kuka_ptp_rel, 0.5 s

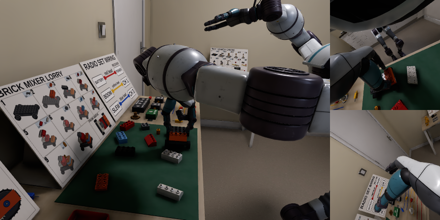R joints 112 120 -35 143 -115 75 -23, 482 -539 450, 97 7 -25, 1 -98 -22, 119, tips 21 -14 152, 30 130 154, 6 130 155. L joints 130 2 -91 68 125 -107 -115, 685 -164 80, 2 -1 -100, 99 -11 2, 27, tips 21 -25 153, 22 -90 154, 9 -54 92. Torso joints 269. Base. Camera 825 539 414, -11 -93 -35, -99 11 4

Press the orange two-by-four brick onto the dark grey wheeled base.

R: PTP_REL {A1 0.02, A2 0.02, A3 -0.05, A4 -0.01, A5 0.00, A6 -0.04, A7 -0.01}
L: PTP_REL {A1 -0.26, A2 0.60, A3 0.32, A4 0.46, A5 0.30, A6 1.46, A7 2.81}
L: GRIP(27.6)
L: SET_thumb({thumb_x -0.4, thumb_y 2.4, thumb_z 0.0})
L: SET_index({index_x -0.4, index_y -4.1, index_z 0.0})
L: SET_middle({middle_x -1.0, middle_y 0.0, middle_z 1.0})
